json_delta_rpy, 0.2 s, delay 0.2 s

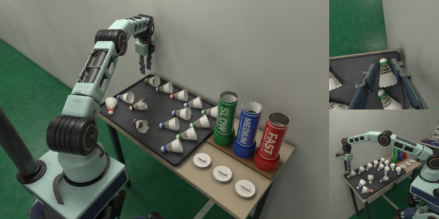R 695 285 100, 7 17 -98, 100 -3 6, 39. Camera -214 -517 845, 60 46 -66, 56 -82 -6

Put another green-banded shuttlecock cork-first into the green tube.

{"arm": {"position": {"x": -0.1, "y": -0.1, "z": -17.7}}}
